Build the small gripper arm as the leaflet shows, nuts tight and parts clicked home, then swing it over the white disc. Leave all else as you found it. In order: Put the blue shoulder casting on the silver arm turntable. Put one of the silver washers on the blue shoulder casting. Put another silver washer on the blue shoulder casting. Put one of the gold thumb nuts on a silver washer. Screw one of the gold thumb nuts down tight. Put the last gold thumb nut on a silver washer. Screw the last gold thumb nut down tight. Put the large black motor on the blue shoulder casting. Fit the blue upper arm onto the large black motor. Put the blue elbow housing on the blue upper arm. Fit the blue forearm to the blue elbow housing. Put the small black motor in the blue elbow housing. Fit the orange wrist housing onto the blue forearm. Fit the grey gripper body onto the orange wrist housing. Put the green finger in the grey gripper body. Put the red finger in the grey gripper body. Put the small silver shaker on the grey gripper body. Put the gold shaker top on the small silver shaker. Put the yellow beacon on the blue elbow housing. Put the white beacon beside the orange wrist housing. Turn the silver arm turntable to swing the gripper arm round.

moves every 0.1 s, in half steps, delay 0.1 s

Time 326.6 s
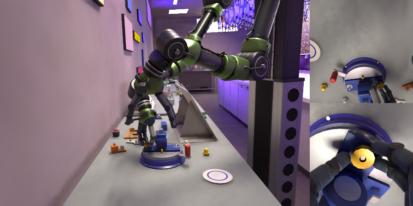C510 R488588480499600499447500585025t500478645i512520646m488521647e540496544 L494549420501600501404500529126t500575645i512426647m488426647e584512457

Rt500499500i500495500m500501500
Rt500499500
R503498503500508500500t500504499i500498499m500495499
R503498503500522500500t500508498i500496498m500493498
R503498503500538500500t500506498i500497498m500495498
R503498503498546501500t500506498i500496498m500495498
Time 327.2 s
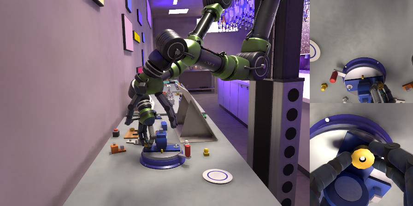C510 R488589480499600500456500590021t500481645i512517646m488520647e543498545 L493549420501600501404500529126t500575645i512426647m488426647e584512457

R503498503498550501500t500506498i500495499m500494499
R503496503498550501500t500507498
R503496503500550500500i500494498m500493498
R505496503500550500500t500509497i500493498m500492498
R503496503500550500500t500510496i500493497m500492497
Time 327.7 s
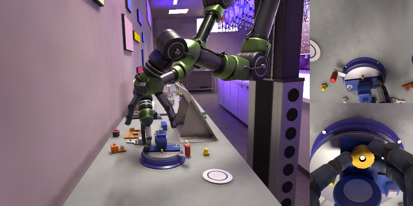C510 R488588481499600500490500599021t500481645i512517646m488519647e549503549 L493549420501600501404500529126t500575645i512426647m488426647e584512457

R503498503498550501500
R503498503498550501500i500493497
R503496503501550502500
R503496503501542502500
hold
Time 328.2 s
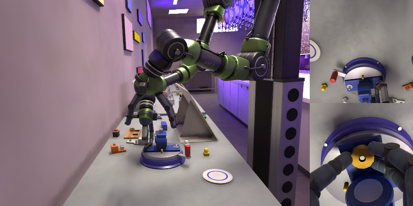C510 R488589481499600501524500597020t500481645i512517646m488519646e555507552 L493549420501600501404500529126t500575645i512426647m488426647e584512457

hold
hold
R503496503500502500500
hold
hold
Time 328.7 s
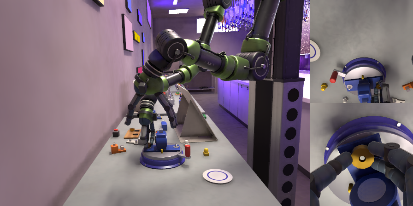C510 R488589481498600500530500596020t500481645i512517646m488519646e556507552 L493549420501600501404500529126t500575645i512426647m488426647e584512457

Rt500508498i500495499m500495499
Rt500503499i500498499m500498499
Rt500499500i500501500m500501500
Rt500498500i500502500m500502500
Rt500497500i500503500m500503500
hold
Ri500502500
hold
R501498502500498500500i500503500m500501500
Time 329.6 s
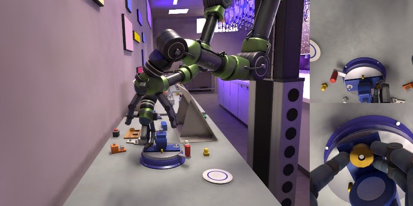C510 R488588481498600501530500596028t500477645i512521646m488522646e556507552 L494549420501600501404500529126t500575645i512426647m488426647e584512457

R502498501500484500500t500499500
R502498501500468500500
R502498501500456500500
R500496500498452501500t500499500
R502498501498450501500
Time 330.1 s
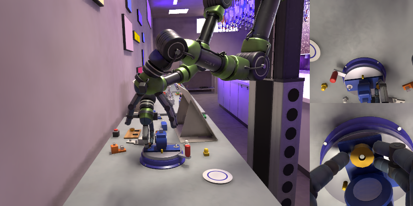C510 R488588481498600501513500599030t500476645i512523646m488523647e554506552 L494549420501600501404500529126t500575645i512426647m488426647e584512457

R502498501500450500500
R502498501500450500500
R503498503499450498500
R501498504499450498500
R501498504499450498500
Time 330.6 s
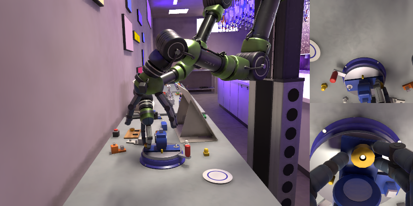C510 R488588481498600500474500596031t500475645i512523646m488523647e547502548 L494549420501600501404500529126t500575645i512426647m488426647e584512457

R502496501500450500500
R502496501500454500500
R505496503500466500500
R503496503
hold
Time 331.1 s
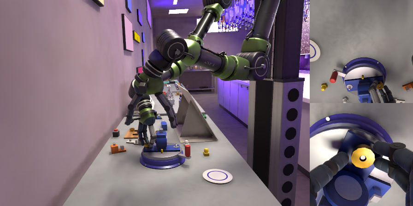C510 R488588480498600499449500586031t500475645i512523646m488523647e542497545 L493549420501600501404500529126t500575645i512426647m488426647e584512457

hold
hold
Rt500504500i500496500m500496500
Rm500495500
Rt500504500i500496500
Rt500504500i500496500m500499500
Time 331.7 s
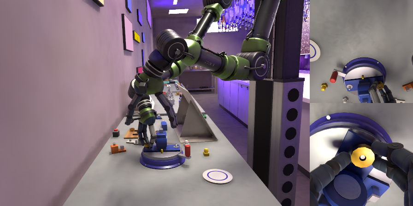C510 R488588481499600499447500585024t500479645i512520646m488520647e541496544 L493549420501600501404500529126t500575645i512426647m488426647e584512457

Rt500504500i500495500
Rt500501500i500499500m500499500
Rt500504499i500497499m500495499
Rt500507497i500495498m500492498
R503498503500502500500
R503498503500516500500t500508497i500494498m500492498
R503498503500532500500i500494498
R502498501500544500500
R501498502498548501500i500493498
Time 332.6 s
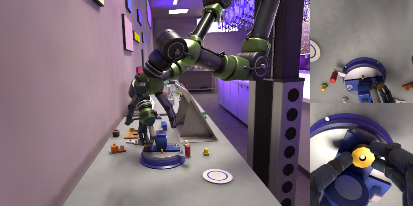C510 R488588481499600500456500590021t500481645i512518646m488519647e544499546 L493549420501600501404500529126t500575645i512426647m488426647e584512457

R501498502498550501500
R501498502498550501500t500509497
R502498501500550500500i500493498m500492497
R502498501500550500500
R503498503500550500500t500510497i500492498
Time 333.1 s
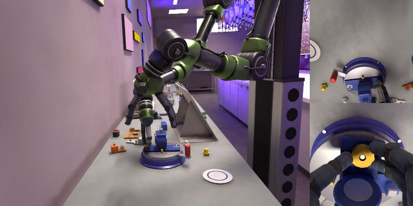C510 R488588481499600500487500599020t500481645i512518646m488518647e549503549 L494549420501600501404500529126t500575645i512426647m488426647e584512457

R503498503499550502500m500491497
R503498503499550502500
R503498503499546502500
R503498503500534500500
hold
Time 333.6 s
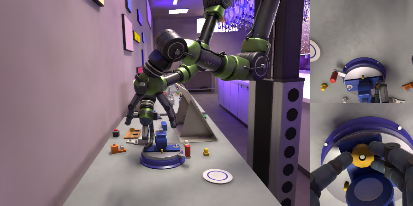C510 R488588481498600500524500597020t500481645i512517646m488518646e555507552 L493549420501600501404500529126t500575645i512426647m488426647e584512457

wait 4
Rt500505498i500496499m500496499
Rt500501500i500499500m500500501
Rt500498500i500502500m500502500
Rt500497500i500503500m500503500
Rt500496500i500504500m500504500
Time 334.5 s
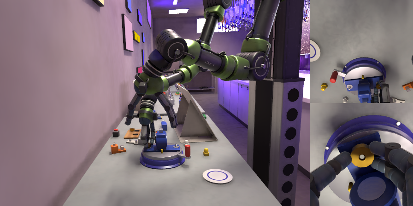C510 R488588481499600501529500596024t500478645i512519647m488520647e556507552 L494549420501600501404500529126t500575645i512426647m488426647e584512457

Rm500503500
R501498502t500499500
Ri500502500m500501500
R501498502498492501500m500501500
R501498502498476501500t500499500
R501498502500462500500
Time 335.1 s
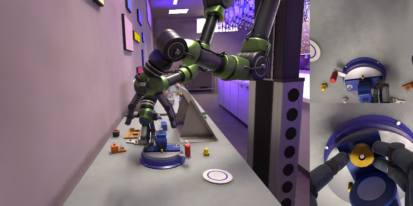C510 R488588481499600500527500596030t500476645i512523647m488523647e555507552 L494549420501600501404500529126t500575645i512426647m488426647e584512457

R501498502500454500500
R500496500500450500500
R502498501500450500500
R502496501500450500500
R503498503500450500500
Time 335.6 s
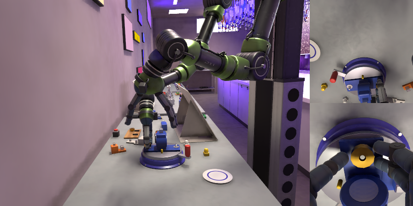C510 R488588481498600500499500600031t500475645i512523647m488523647e551505550 L493549420501600501404500529126t500575645i512426647m488426647e584512457

R502496501500450500500
R502498501499450498500
R502498501499450498500
R503498503499450498500
R503498503500460500500
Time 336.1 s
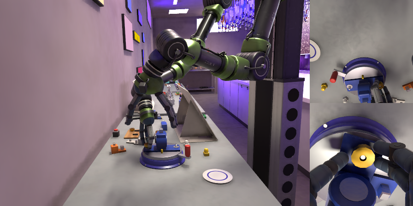C510 R488588480498600499460500592031t500475645i512523647m488523647e543498545 L494549420501600501404500529126t500575645i512426647m488426647e584512457

R503496503500474500500
hold
hold
hold
hold
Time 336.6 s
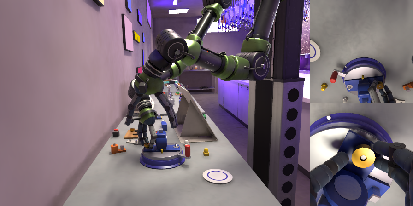C510 R488588480499600499447500585031t500475645i512523647m488523647e541496544 L494549420501600501404500529126t500575645i512426647m488426647e584512457

Rt500504500i500495500m500495500
Rt500505500i500494500m500494500
Rt500505500m500494500
Rt500505500i500494500m500499500
Rt500502500i500499499m500500499
Rt500504498i500496498m500495498
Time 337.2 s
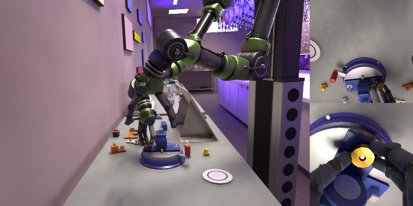C510 R488588481499600499447500585023t500480646i512519647m488521647e541496544 L493549420501600501404500529126t500575645i512426647m488426647e584512457

Rt500507497i500493497m500491497
hold
R502498501500502500500
R502496501500516500500
R502496501500532500500
R502496501498544501500t500507498i500493498m500492498
R502496501498548501500
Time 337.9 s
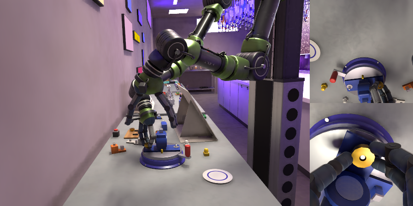C510 R488588480499600500456500590021t500481645i512518647m488519647e542497545 L493549420501600501404500529126t500575645i512426647m488426647e584512457

R502496501498550501500
R501496502500550500500
R501496502500550500500t500508497m500492497
R501496502501550502500t500509497i500491497m500491497
R501496502499550502500t500508497i500493497
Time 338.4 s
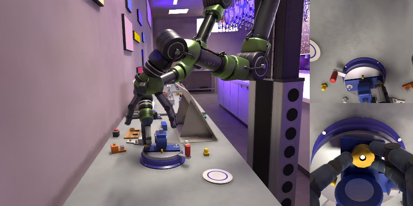C510 R488588481499600500490500599020t500481645i512518647m488519647e549503549 L493549420501600501404500529126t500575645i512426647m488426647e584512457

R501496504499550502500t500506498i500494498m500493498
R501496504498550501500
R501498502498546501500
R502498501500534500500
hold
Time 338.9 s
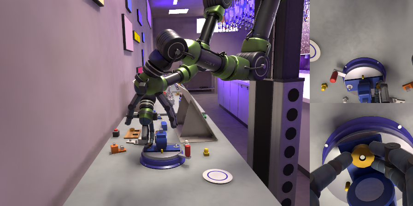C510 R488588481499600500526500596021t500481645i512518646m488518647e555507552 L494549420501600501404500529126t500575645i512426647m488426647e584512457

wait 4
Rt500503499i500497499m500497499
Rt500501500i500499500m500499500
Rt500498500i500502500m500502500
Rt500497500i500503500m500503500
Rt500496500i500504500m500504500
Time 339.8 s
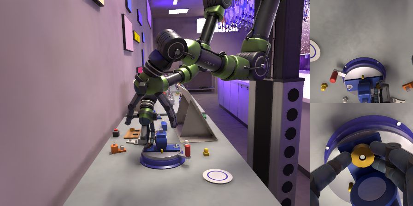C510 R488588481499600501529500596024t500479645i512519647m488520647e555507552 L493549420501600501404500529126t500575645i512426647m488426647e584512457

Rt500498500
hold
Ri500501500
R501498504498492501500t500499500i500501500
R501498504500476500500
R501498504500462500500
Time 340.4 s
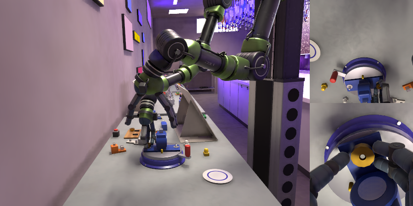C510 R488588481499600500527500596030t500476645i512523647m488523647e555507552 L494549420501600501404500529126t500575645i512426647m488426647e584512457

R502498501500454500500
R502498501500452500500
R502498501500450500500
R501498502500450500500
R501498504500450500500
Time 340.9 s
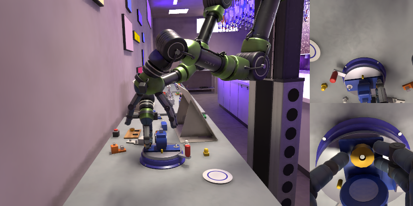C510 R488588481498600500499500600031t500476645i512523647m488523647e551505550 L493549420501600501404500529126t500575645i512426647m488426647e584512457

R501498504498450501500
R503498503499450498500
R502496501499450498500
R502496501499450498500
R502496501500458500500
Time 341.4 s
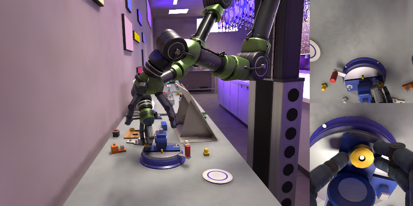C510 R488588481498600499460500592031t500476645i512523647m488523647e543498546 L493549420501600501404500529126t500575645i512426647m488426647e584512457

hold
hold
hold
hold
hold
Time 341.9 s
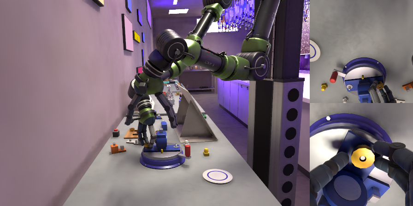C510 R488588480499600499447500585031t500476645i512523647m488523647e541496544 L494549420501600501404500529126t500575645i512426647m488426647e584512457

Rt500505500i500494500m500494500
hold
Rm500494500
Rt500505500i500494500m500499499
Rt500502499i500498499m500497498
Rt500505498i500495498m500493498
Rt500507497i500494497m500491497
Rm500492498
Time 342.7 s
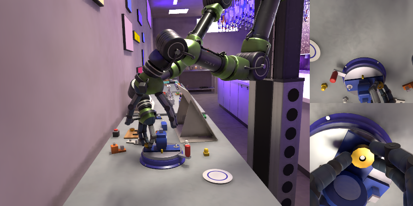C510 R488588481499600500447500585021t500480645i512517646m488519647e541496544 L493549420501600501404500529126t500575645i512426647m488426647e584512457

R503498503500508500500
R503496503500524500500
R503496503500538500500
R503498503498546501500
R503498503498548501500
R503498503498550501500
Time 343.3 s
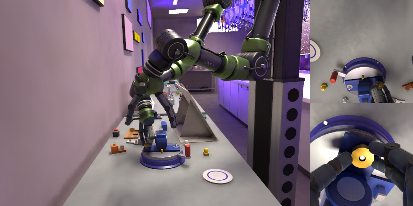C510 R488588481499600500466500594021t500480645i512517646m488519647e546501547 L493549420501600501404500529126t500575645i512426647m488426647e584512457

R503498503500550500500
R503498503500550500500t500508498m500492498
R503498503500550500500t500509497i500493498
R503498503498550501500t500510496m500491497
R503498503498550501500
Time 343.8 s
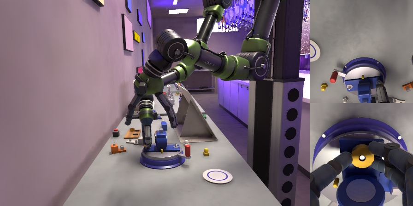C510 R488588481499600500500500600021t500480645i512517646m488519647e552505551 L493549420501600501404500529126t500575645i512426647m488426647e584512457

R503498503501550502500
R502498501501542502500t500510497
hold
hold
hold
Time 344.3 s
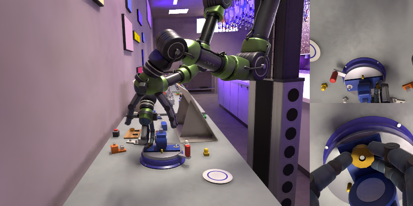C510 R488588481498600500528500596020t500481645i512517646m488518647e555507552 L493549420501600501404500529126t500575645i512426647m488426647e584512457

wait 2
Rt500505499i500496499m500496499
Rt500499500i500499500m500499500
Rt500498500i500502500m500501500
Rt500497500i500503500m500503500
Rt500497500i500504500m500503500
Rm500503500
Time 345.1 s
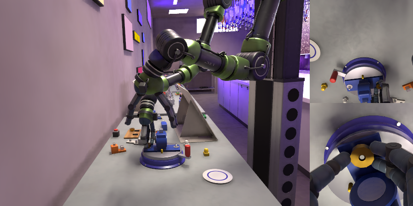C510 R488588481498600501529500596026t500477645i512520647m488521647e556507552 L494549420501600501404500529126t500575645i512426647m488426647e584512457

R501498504t500500499
Rt500500499i500502500
R501498504500492500500t500500501i500502500
R501498502500478500500t500499501
R501498502500464500500t500499501
R502498501500454500500
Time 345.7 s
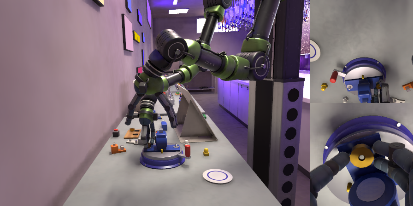C510 R488588481498600501525500597030t500476645i512523647m488523647e555507552 L494549420501600501404500529126t500575645i512426647m488426647e584512457

R502498501500450500500
R505498503499450498500
R502496501499450498500
R502498501499450498500
R502496501498450501500
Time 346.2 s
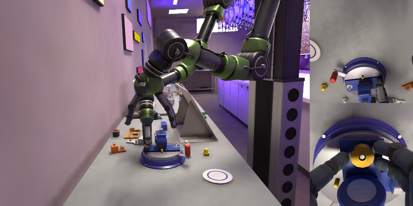C510 R488589481498600500492499600030t500476646i512523647m488523647e550504550 L493549420501600501404500529126t500575645i512426647m488426647e584512457

R502498501498450501500
R501496502500450500500
R502496501499450498500
R502496501499460498500
R503496503500474500500
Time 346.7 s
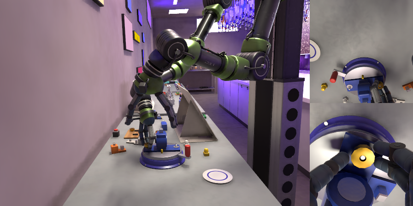C510 R488588480498600499457500590030t500476646i512523647m488523647e543498546 L494549420501600501404500529126t500575645i512426647m488426647e584512457

hold
hold
hold
hold
Rt500505500i500495500m500494500
hold
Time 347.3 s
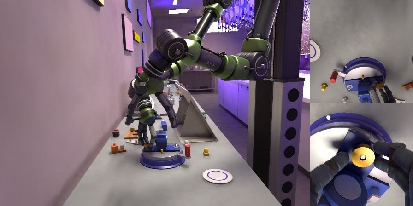C510 R488588481498600499447500585030t500476646i512523647m488523647e541496544 L494549420501600501404500529126t500575645i512426647m488426647e584512457

Rt500505500i500495500m500494500
Rt500505500i500494500m500499499
Rt500500499i500494500
Rt500504498i500497498m500494498
Rt500508497i500495498m500491498
Rt500509497i500495497m500491498
R502498501500508500500
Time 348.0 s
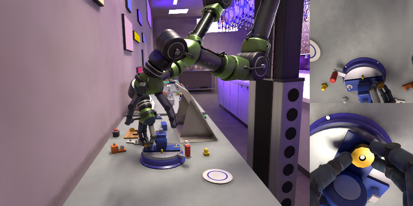C510 R488588481498600499447500585021t500481645i512518647m488519647e541496544 L493549420501600501404500529126t500575645i512426647m488426647e584512457

R501498502500524500500
R501498502500538500500
R501498502498546501500
R501498502498548501500
R501498502498550501500
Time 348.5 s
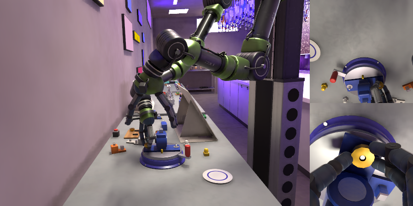C510 R488588481499600500469500595021t500481645i512518646m488519647e546500547 L494549420501600501404500529126t500575645i512426647m488426647e584512457

R501498502500550500500
R502498501500550500500
R502498501500550500500
R503498503498550501500
R503498503498550501500
